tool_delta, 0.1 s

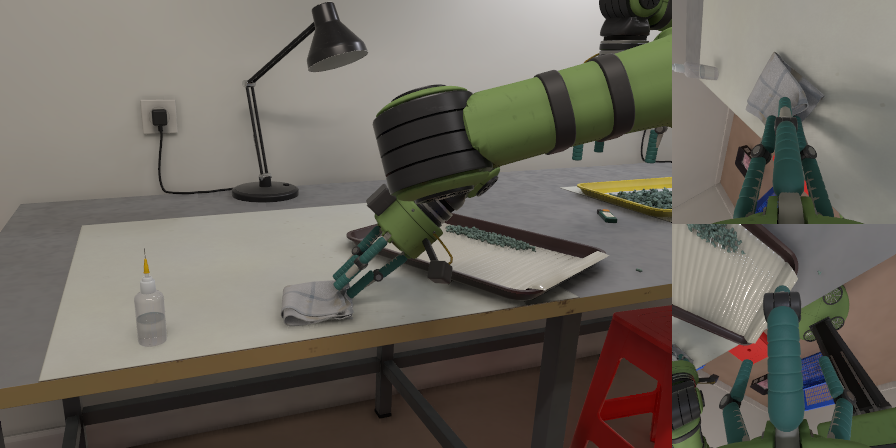R 414 145 858, 0 100 0, 94 0 33, 102. L 17 302 743, -71 70 -3, 31 36 88, 21. Camera 1077, 0 28 96, 100 -1 0

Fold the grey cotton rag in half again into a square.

R500500500500500500501 L509495488500499500521
